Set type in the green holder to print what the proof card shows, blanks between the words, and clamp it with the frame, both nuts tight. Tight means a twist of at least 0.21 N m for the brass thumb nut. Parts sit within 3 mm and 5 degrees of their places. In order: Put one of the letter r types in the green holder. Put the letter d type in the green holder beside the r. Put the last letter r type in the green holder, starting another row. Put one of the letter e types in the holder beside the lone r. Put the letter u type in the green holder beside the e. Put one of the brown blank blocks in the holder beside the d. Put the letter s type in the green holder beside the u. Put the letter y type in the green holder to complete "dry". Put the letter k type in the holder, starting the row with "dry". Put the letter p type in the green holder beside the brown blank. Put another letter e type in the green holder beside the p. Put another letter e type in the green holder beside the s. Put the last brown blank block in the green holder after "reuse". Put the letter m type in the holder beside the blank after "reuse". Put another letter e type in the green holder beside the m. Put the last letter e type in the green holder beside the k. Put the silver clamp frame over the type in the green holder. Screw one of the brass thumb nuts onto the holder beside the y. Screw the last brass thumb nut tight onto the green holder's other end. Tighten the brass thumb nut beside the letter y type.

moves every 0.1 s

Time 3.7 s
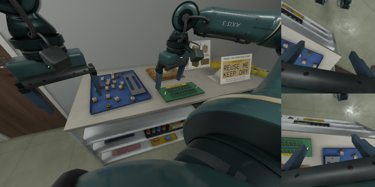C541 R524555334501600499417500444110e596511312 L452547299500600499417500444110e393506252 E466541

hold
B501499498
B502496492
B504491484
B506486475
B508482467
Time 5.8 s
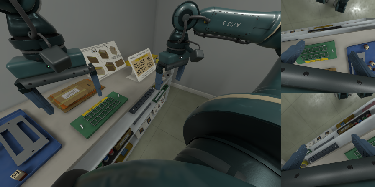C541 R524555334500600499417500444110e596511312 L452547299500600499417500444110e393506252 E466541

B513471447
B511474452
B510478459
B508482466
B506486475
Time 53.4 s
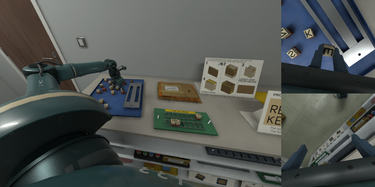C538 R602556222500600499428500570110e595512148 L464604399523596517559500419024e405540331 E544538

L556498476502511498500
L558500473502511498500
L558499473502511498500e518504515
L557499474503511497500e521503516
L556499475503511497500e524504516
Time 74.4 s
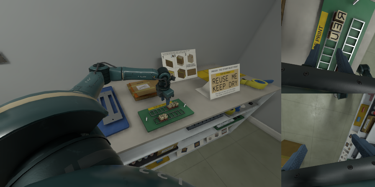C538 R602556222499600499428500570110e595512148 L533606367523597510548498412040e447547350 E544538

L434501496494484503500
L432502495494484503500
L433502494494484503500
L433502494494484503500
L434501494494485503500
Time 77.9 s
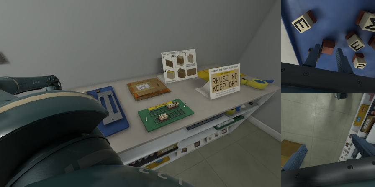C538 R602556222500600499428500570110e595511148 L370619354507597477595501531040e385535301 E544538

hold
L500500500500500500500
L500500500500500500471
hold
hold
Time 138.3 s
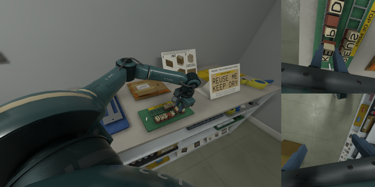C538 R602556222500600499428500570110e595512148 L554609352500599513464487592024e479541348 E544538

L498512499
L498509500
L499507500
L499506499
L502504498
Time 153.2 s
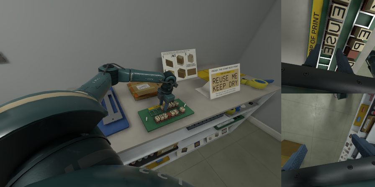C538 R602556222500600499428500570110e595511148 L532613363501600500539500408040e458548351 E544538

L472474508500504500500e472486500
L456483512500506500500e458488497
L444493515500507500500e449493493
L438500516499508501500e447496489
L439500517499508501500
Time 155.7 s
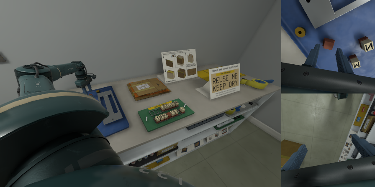C538 R602555222500600499428500570110e595511148 L394613401501600499478500402040e401540327 E544538

L500501500
L500500500500501500500
hold
L500500500500500500500
L501501500
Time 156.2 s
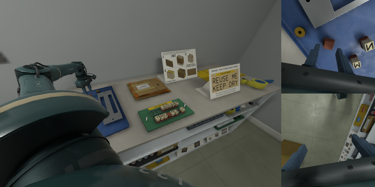C538 R602556222500600499428500570110e595511148 L394613401500600500478500402040e401540327 E544538

L501504499
L502508499
L501511499
L501513500
L500512500
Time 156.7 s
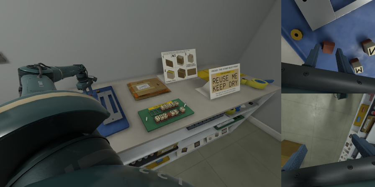C538 R602556222500600499428500570110e595511148 L394618401501600500478500402040e402540328 E544538

L501509500
L500505500
hold
hold
L500499500500500500471
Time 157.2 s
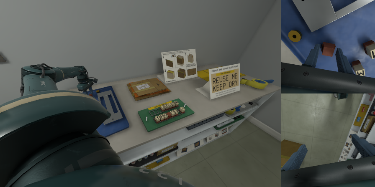C538 R602556222500600499428500570110e595511148 L394620401500600500478500403040e403541329 E544538

hold
L500500500
hold
hold
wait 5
L500501499
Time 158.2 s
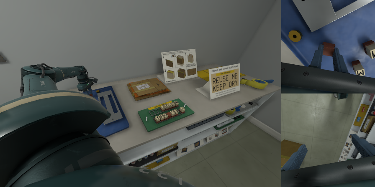C538 R602556222500600499428500570110e595511148 L394620401500600500478500402024e402541329 E544538

hold
hold
hold
L500493500
L502484500
L510470498500499499500
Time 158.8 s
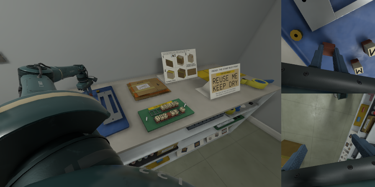C538 R602555222500600499428500570110e595511147 L394618400500600500478500402024e401540327 E544538

L519461495501498499500
L535466489501495499500
L549481484501493498500e487499484
L558492483501492497500e490501488
L560497482502492497500e495501493
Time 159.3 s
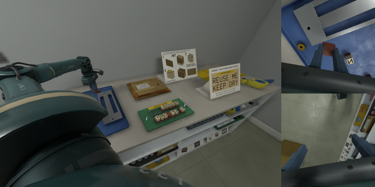C538 R602555222500600499428500570110e595511148 L414603394503600502487503401024e395538320 E544538

L560499481502491497500
L559500480501491497500
L560499480501492497500
L561500480501492497500
L561501481502492497500
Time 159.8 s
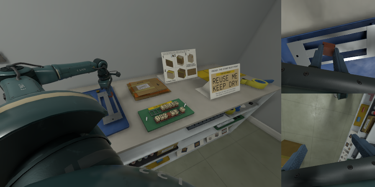C538 R602556222500600499428500570110e595511148 L442602385506600506501506400024e396538321 E544538

L560502482502492497500
L560502482502492497500
L560501482502491497500
L558500482502491497500
L559500481501491497500
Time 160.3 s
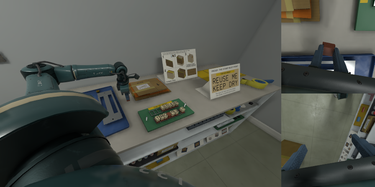C538 R602555222500600499428500570110e595511148 L477603374510599512518510402024e406540332 E544538

L560499483501492497500e535504528
L561498484502492497500e541502528
L561497484502492497500e545502526
L559499483502492498500e547505523
L555499483502492498500e547505519
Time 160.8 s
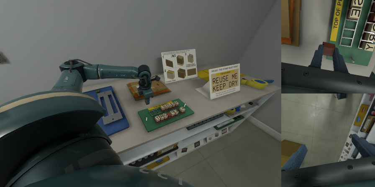C538 R602556222500600499428500570110e595512148 L509602365512598516533512406024e428542346 E544538

L549501483502493498500e543504514
L536503488501495498500e533502509
L523506493501497498500
L510505498500498499500
L503503499
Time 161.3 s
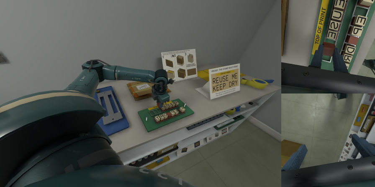C538 R602556222499600499428500570110e595511148 L525604359513597519541512410024e444544350 E544538

hold
hold
hold
L500506501
L500512501501500500500
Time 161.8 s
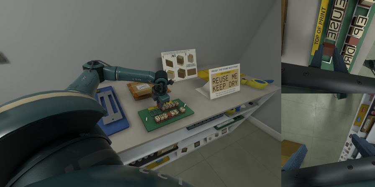C538 R602556222500600499428500570110e595512148 L525605359513597519541512410024e444545350 E544538

L501516500
L502516500
L502513501
L502509501
L501507500
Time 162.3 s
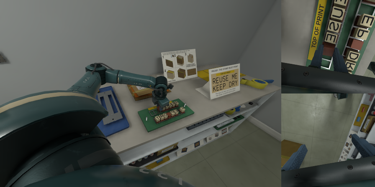C538 R602556222500600499428500570110e595512148 L526613360513597520541513410024e445547350 E544538

L500505499
L499503497
L499502495499501500500
L499503497494501504500
L501505499488501507500
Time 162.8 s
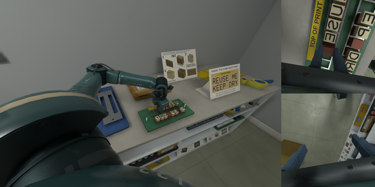C538 R602556222500600499428500570110e595512148 L526614359512598518540511409024e446548350 E544538

L501506502486501509500
L502507503487501508500
L501504502492500504500
hold
L500502501500500500500
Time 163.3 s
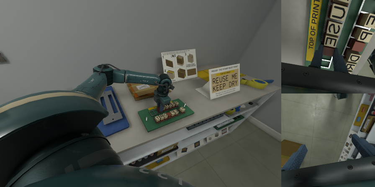C538 R602556222500600499428500570110e595512148 L527616360502600500539500408024e453549351 E544538

hold
hold
L500502501500500500516
hold
L500501500
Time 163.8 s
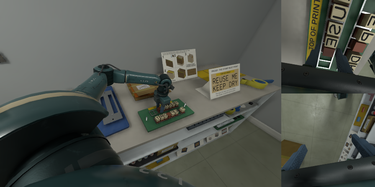C538 R602556222500600499428500570110e595512147 L527617360501600500539500408040e453549350 E544538

hold
hold
hold
L500499500
L500492500
L498484501500499500500
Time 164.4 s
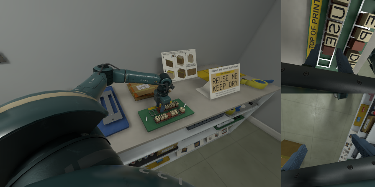C538 R602556222500600499428500570110e595512148 L526614360501600500539500408040e453549351 E544538

L488475502500496500500
L475471504500493500500
L457481505500488500500
L444494506500484500500
L439502507500482500500
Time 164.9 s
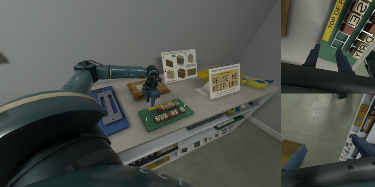C538 R602556222499600499428500570110e595512148 L506606363502600501556500417040e436544348 E544538

L440502508500482501500
L440501507500482501500
L439501507499482500500
L438501507499482500500
L439501507500482501500
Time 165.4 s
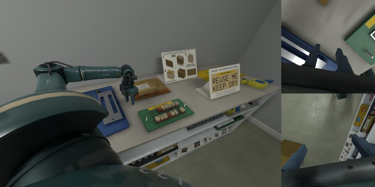C538 R602556222499600499428500570110e595512148 L474606366501600501580500441040e410541335 E544538

L438501507500482501500
L438501508500482500500e467493466
L438501509500482500500e471496467
L438501509500482500500
L440501508500482500500
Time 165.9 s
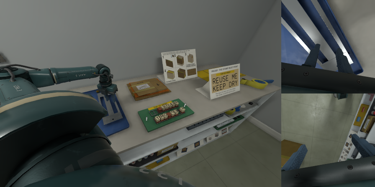C538 R602556222500600499428500570110e595511148 L441607371501600501596499470040e393538317 E544538

L439501507500482501500
L441501507500483501500
L440501508500483500500e490498480
L439501508500482500500e492501483
L438500507500481500500e494502487
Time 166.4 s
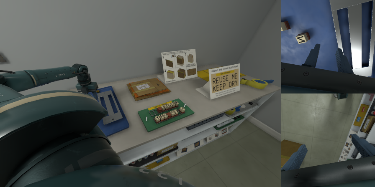C538 R602556222500600499428500570110e595512148 L409607374501600501600499503040e386536305 E544538

L439501506500482501500
L440502507500483501500
L442505507500483501500
L449508506500485500500
L466512504500490501500
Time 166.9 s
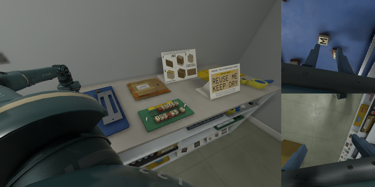C538 R602556222500600499428500570110e595512148 L379610377500600501595499532040e386536305 E544538

L485514502500496501500e502506505
L496510501
hold
hold
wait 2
L500504500
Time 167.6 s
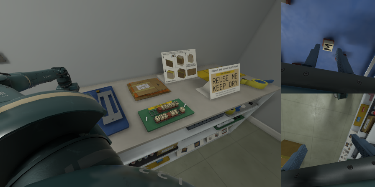C538 R602556222500600499428500570110e595511148 L377613378499600501594500534040e387538306 E544538

L500508500500499500500
L500511500
L500512500
L500512500
L501509501
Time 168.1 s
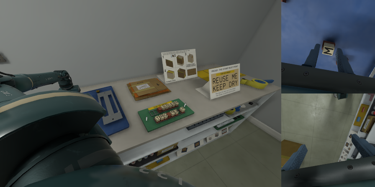C538 R602556222500600499428500570110e595511148 L377618378499600501594500535040e387538308 E544538

L501505501
hold
hold
L500500500500500500471
hold
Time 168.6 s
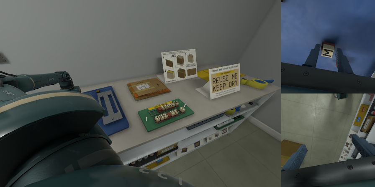C538 R602556222500600499428500570110e595511148 L377620378500600501594500535035e388539308 E544538

hold
hold
hold
hold
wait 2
L500492500
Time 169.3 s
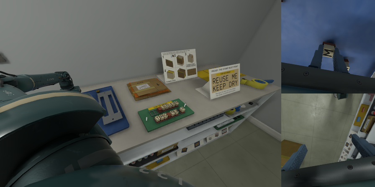C538 R602556222500600499428500570110e595511148 L377619378500600500594500535024e388539308 E544538

L502481500
L510467499501503500500e494496488
L521459497501506500500
L538468494502512500500
L554482492502516500500
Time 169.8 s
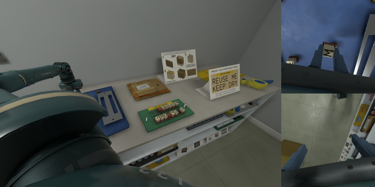C538 R602556222500600499428500570110e595512148 L389604376499600504597500523024e385536302 E544538

L562493491502519500500e498498494
L563497490503520500500e500502500
L564499490503520500500
L565500490503519500500
L565501490503519500500
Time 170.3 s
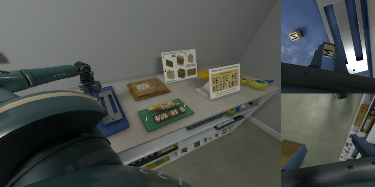C538 R602556222500600499428500570110e595511148 L423602371500600509599501488024e385535302 E544538

L564501490503520500500
L564500490503520500500e510506523
L562500490503519500500
L562500491503519500500
L563501492503519500500
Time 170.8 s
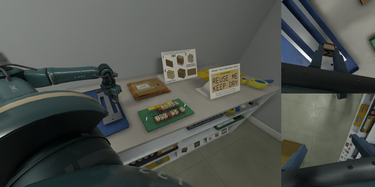C538 R602556222500600499428500570110e595511148 L453602367503599514590503457024e392537316 E544538

L564501492503520500500
L563501492503519501500
L563500491503519501500
L564499490503519500500
L565499490503520500500e545508534
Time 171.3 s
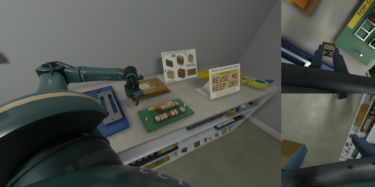C538 R602556222500600499428500570110e595511148 L490602362508598518567508426024e411541336 E544538

L564499490503520500500e551505531
L561499490503519500500
L554500490503517500500
L539503492503512500500
L523505495502507500500
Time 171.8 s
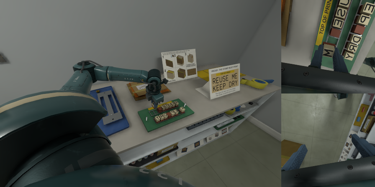C538 R602556222500600499428500570110e595511148 L516603357512597520544512411024e435544348 E544538

L510505498
L503503500
L500502500
hold
hold
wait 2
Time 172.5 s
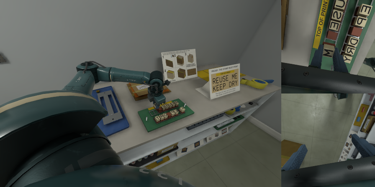C538 R602556222500600499428500570110e595511148 L519604357513597520541513410024e438545349 E544538

L500506500500501499500
L500513500
L500516501
L501515501
L502512501
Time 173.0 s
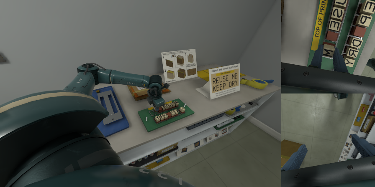C538 R602556222500600499428500570110e595511148 L519610357514597520541513410024e438547348 E544538

L502509501
L501507501
L500506500
L498503497
L497502495499500501500
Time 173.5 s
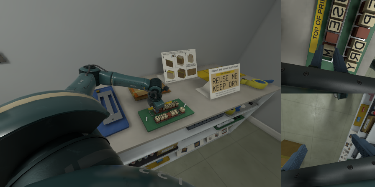C538 R602556222500600499428500570110e595512148 L519614357514597520541513410024e438549348 E544538

L499503497494500504500
L500505500488501508500
L500507502486501509500
L500507503487501508500
L500504503492500505500
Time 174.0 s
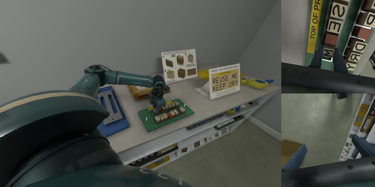C538 R602556222500600499428500570110e595511148 L520616357505600505539503408024e444549350 E544538

hold
hold
hold
L499501501500500501516
hold
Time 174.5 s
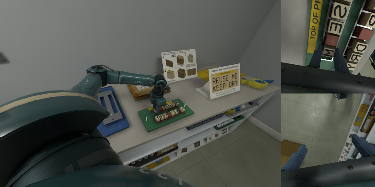C538 R602556222500600499428500570110e595512148 L520616358501600500539500408032e446550350 E544538

hold
hold
hold
hold
L501496500
L501488500
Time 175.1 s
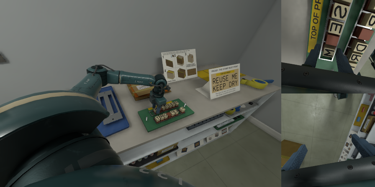C538 R602556222500600499428500570110e595511148 L520615358501600500539500408040e446549350 E544538

L494479500501499499500e492488500
L481473502502496499500
L464476506502492499500
L449488509503488498500
L440498510504486498500
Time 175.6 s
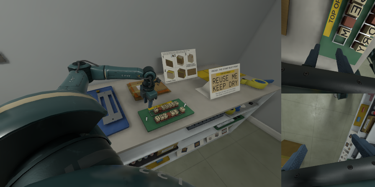C538 R602556222499600499428500570110e595511148 L503605360503600505551503414040e431544347 E544538

L438501510505485498500
L439501510505486498500
L440501511505486498500
L439501512505486498500
L439501512504485498500
